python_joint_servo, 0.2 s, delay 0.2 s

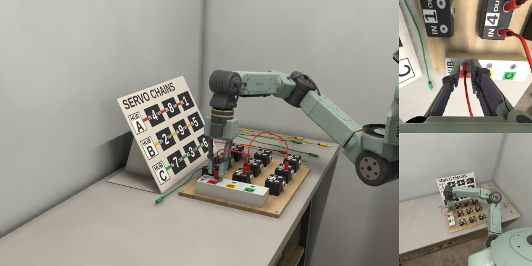R joints 30 116 -77 99 -60 91 162, 650 230 84, 0 12 -99, -100 -3 0, 22. Torso joints 530. Base. Camera 175 1448 604, 38 -87 -30, -91 -41 3
arm.servo_j([0.525, 2.023, -1.342, 1.722, -1.048, 1.590, 2.825])
arm.gripper.move(0.022)
torso.move(0.530)
base.move(0.000, 0.000, 0.000)

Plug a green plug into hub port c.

arm.servo_j([0.516, 2.038, -1.310, 1.681, -1.032, 1.634, 2.816])
torso.move(0.529)
